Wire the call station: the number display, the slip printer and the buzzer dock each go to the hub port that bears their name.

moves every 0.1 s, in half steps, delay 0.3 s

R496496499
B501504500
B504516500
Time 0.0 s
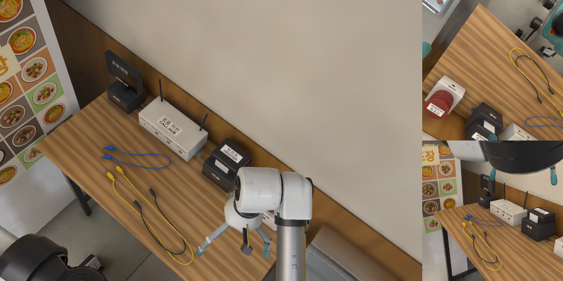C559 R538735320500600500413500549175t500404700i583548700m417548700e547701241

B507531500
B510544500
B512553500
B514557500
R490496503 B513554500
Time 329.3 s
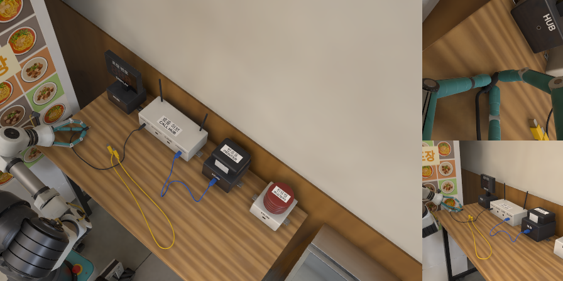C559 R407831448562557554579459454012t500490700i515507699m492508700e420808343

R501490498
R501484498e490500499
R500478500e485500495
R498476499e479500495
R496480499
Ri500500501m503500499
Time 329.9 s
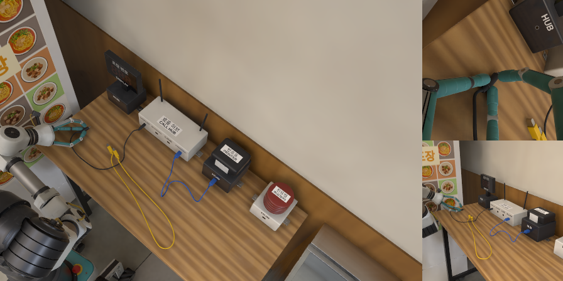C559 R408829448562557554579459454013t500490700i515507699m490505701e420809343

Ri500501501
R498498499
Ri500502500
hold
Rt500495501i496498500m499501500
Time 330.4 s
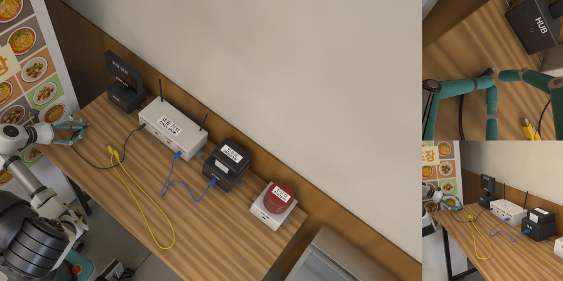C559 R407827448562557554579459454007t500496698i515508700m492504700e418809342

R499498504500498500500t500488501i499499500m494504500
R501498511497494501500t500487501i502501500m492505500
R504500514497492501500
R504504514497490503500
R501508511
R500512506
R499514502
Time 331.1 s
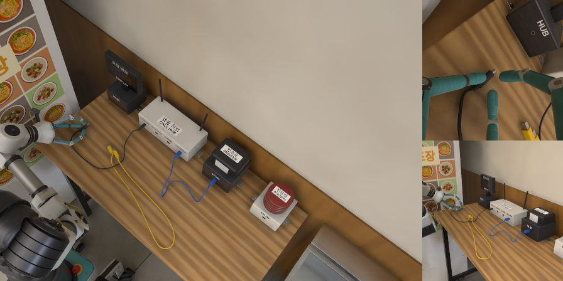C559 R408827450560558555580459457023t500482699i516509700m484509700e419809342

R500514500
hold
R498504499
hold
Rt500499500
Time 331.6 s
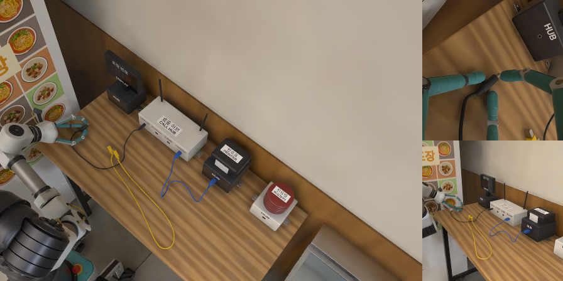C559 R408829451558559556582459459024t500482700i516509700m484509700e420809342

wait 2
Rt500502500m506496500
Rt500507500
Rm506496500
Rm504498500
Rt500503500m507496499
Rt500504500m508495498
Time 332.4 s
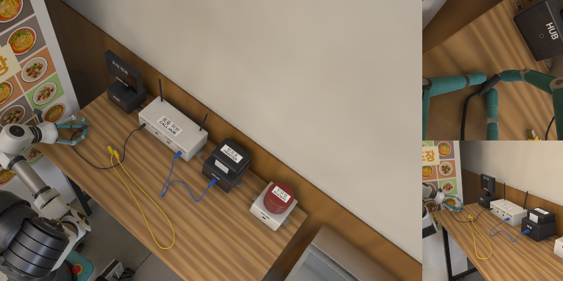C559 R408830451558559556582459459017t500487699i516509700m489506700e420809342

Rm509493497
Rt500504499m508491496
Rm506490496
Rm504489496
hold
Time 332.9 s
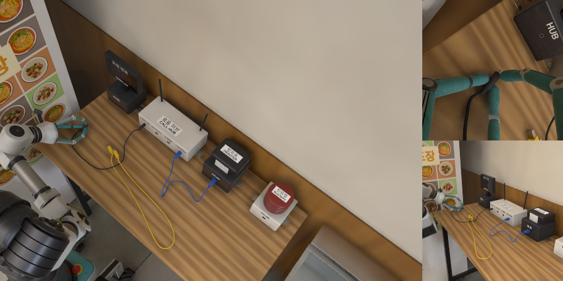C559 R408830451558559556582459459015t500487701i516509700m493507700e420809342

hold
hold
R498502499
R498504499
R498506499
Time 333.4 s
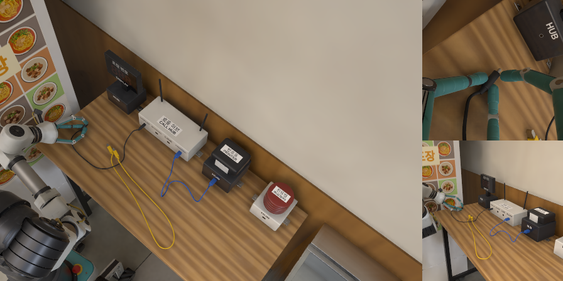C559 R408830451558559556582459459014t500486701i516509700m494505699e420809342

R498508499m498499500
hold
Rm499497500
Rm502493499
R501504498m504489498
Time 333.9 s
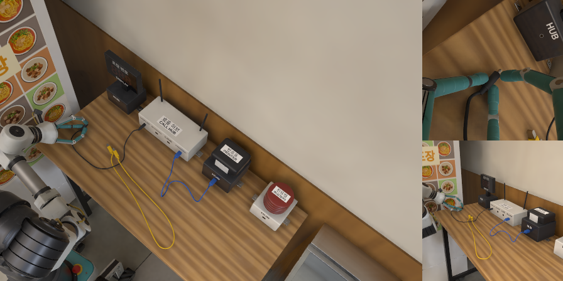C559 R408830451558559557582459459015t500487700i516509700m492506700e420809342

Rm505487497
Rm506486496
R501502498m507486496
R499500497
R499496497
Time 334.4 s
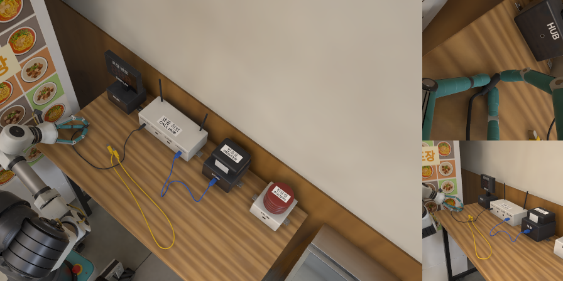C559 R408831451558559557582459459015t500489700i516509700m490507701e420809342

R498492499m507488496
R498488499m508489496
R498484499m509491496
R498484499
R498488499
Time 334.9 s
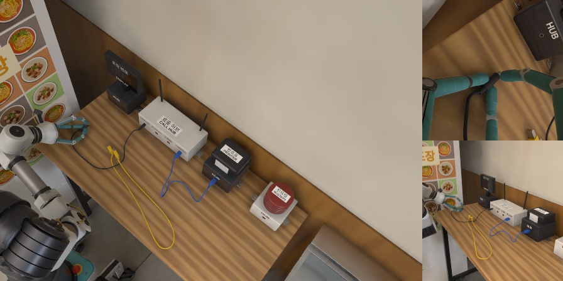C559 R408830451558559556582459459016t500486701i516509700m490504701e420809342

hold
hold
hold
Ri493497500m503501499
Rm504502498
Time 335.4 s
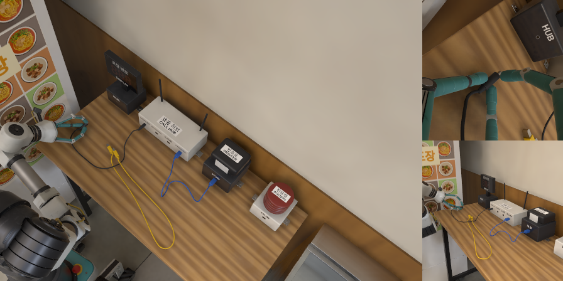C559 R408828451558559556582459459016t500486701i516509700m491503700e419809342

Ri493496500m504502498
Rm504498497
Ri497498499m504494497
Ri495497498m504489497
hold
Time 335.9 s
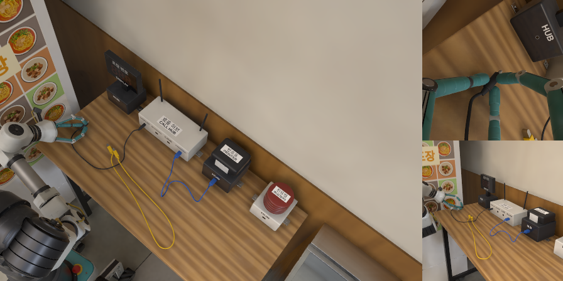C559 R408828451558559556582459459011t500488700i510506700m492508700e419809342

hold
hold
R510494508498498499500i501501501m501499501
R521492518496496501500i503501501m502499501
R535488533493496502500i504502502m503498501e525490525
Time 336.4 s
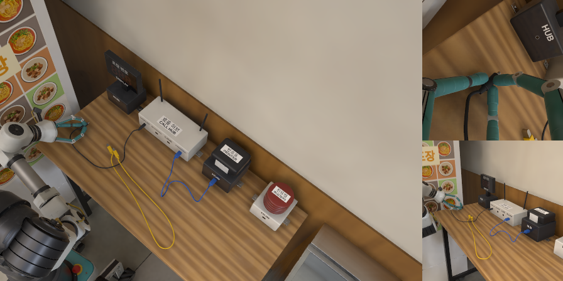C559 R408828451558559556582459459007t500486701i506504699m492505699e419809342

R545484541490494503500i502500500m505495499
R554480548488494504500i499500500m507492497
R559478551488494504500i498499499m507490496
R560476552488494504500
R559476551488492504500e530478542
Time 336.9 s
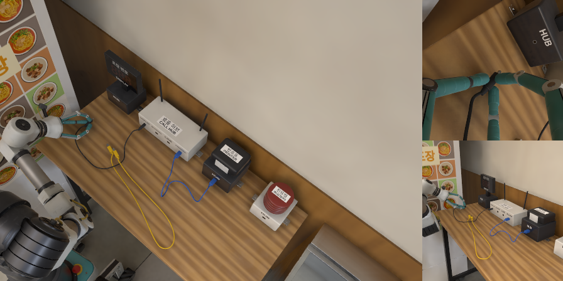C559 R414826456556562555583458463010t500488700i509505700m491507701e424807347

R552480547489492502500e530478542
R547484543490494503500e527478539
R536490537493496502500
R528494530
R514496520
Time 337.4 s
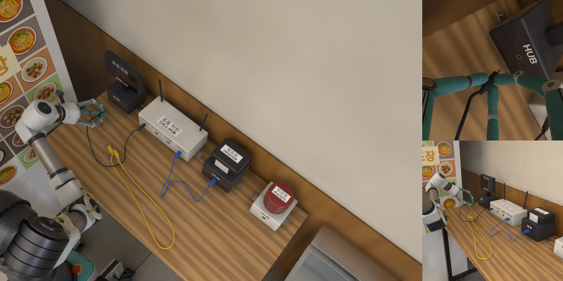C559 R425823466551568552586458470008t500486701i508504700m492505700e428804353

hold
hold
hold
hold
R502498501500504500500
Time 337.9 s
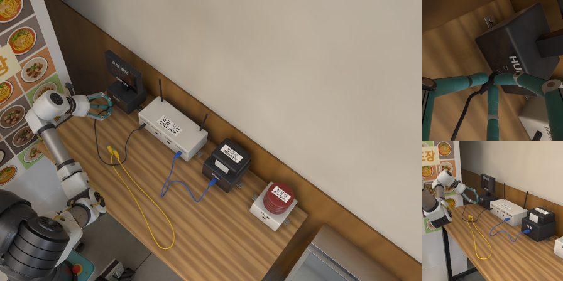C559 R431822472550570551587458473008t500486701i508504700m492505700e431801358

R506498502501508498500
R507498504501510498500
R507498504501508498500
R504498506
R503498505
hold
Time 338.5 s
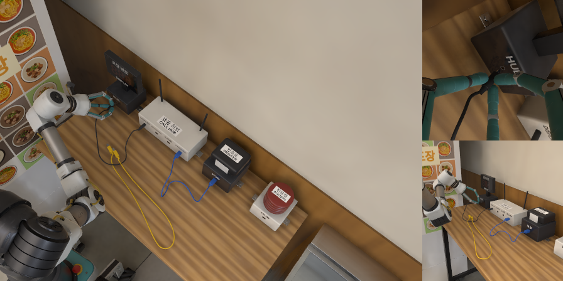C559 R432822472552570549585458469008t500486701i508504700m492505700e430800359

hold
hold
R496498499503500499500
R496498501503500497500
R497500501
R499498502503500499500
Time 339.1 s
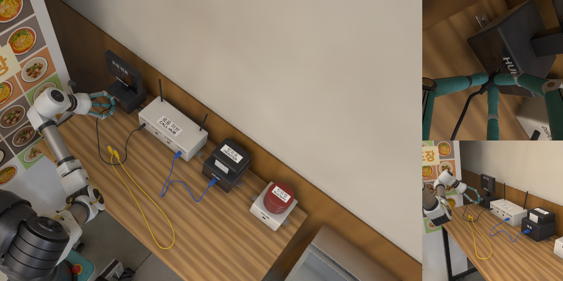C559 R433822473553570548585457468008t500486701i508504700m492505700e430800360

R501498503
R503498503
hold
hold
hold
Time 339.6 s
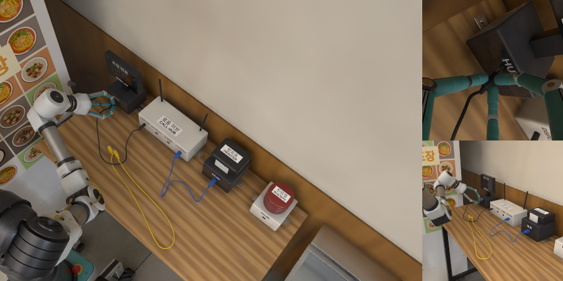C559 R433822473554568550584457468008t500486701i508504700m492505700e430800359

R497496501
R497496503
hold
R499498504
R501498503
hold
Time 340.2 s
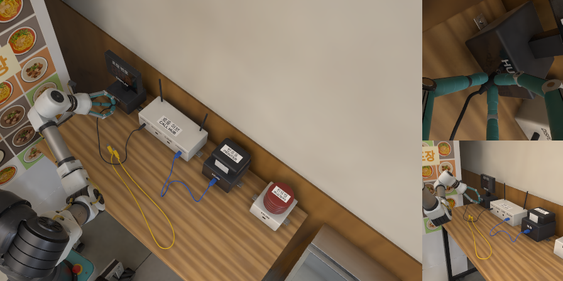C559 R433822474554568550584457468009t500486701i508504700m492504700e430800360

R502498501
hold
hold
R502498501
R504498501
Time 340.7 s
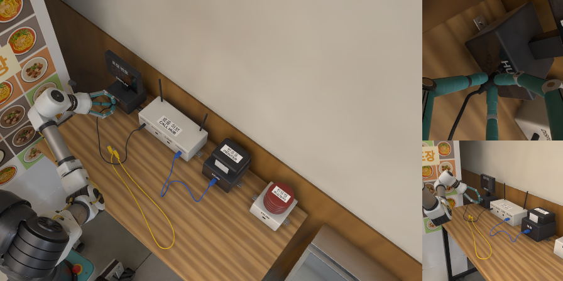C559 R433822474554568550584457468009t500486701i508504700m491504700e430799360

hold
R505498504
hold
hold
hold
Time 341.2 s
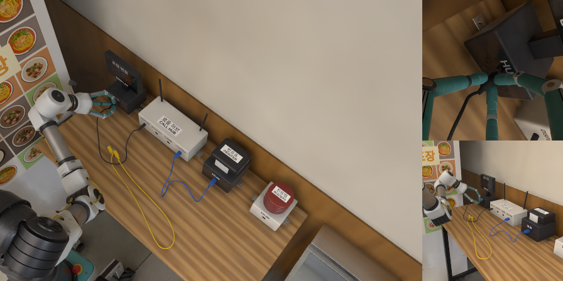C559 R434822474554568550584457468009t500486701i508504700m491504700e430799360

hold
Rm502502498
Rm504503497
hold
Rm504498498
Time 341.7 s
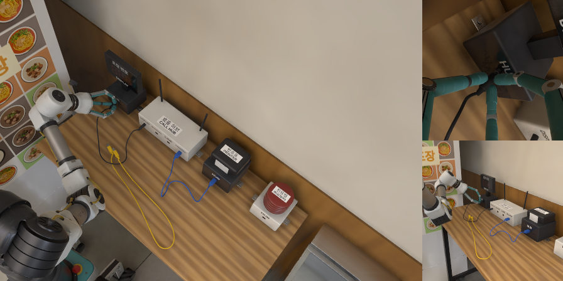C559 R434822474554568550584457468009t500486701i508504700m491504700e430799360

Rm501495500
Rt500504500m499493502
Rm497491502
Rt500503500m497498502
Rm499502500
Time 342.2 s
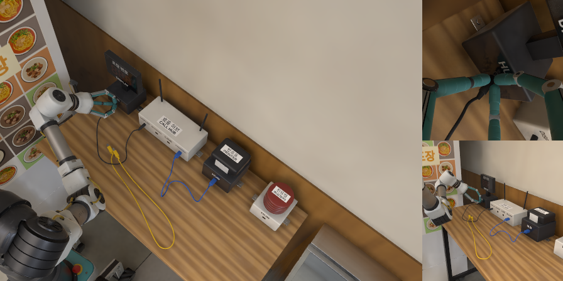C559 R435822475554568550584457468004t500490700i508504700m495505698e430799360

R497498497503500499500m500504499
R492500491508496494500
R490502486515492492500
R487504477521490488500e533528452
R486506474523488489500
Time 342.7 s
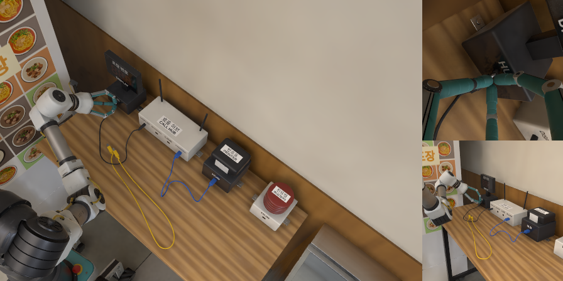C559 R434822475554568550584457467003t500494700i508504700m492504699e430799360

R488504479518492491500
hold
hold
hold
hold
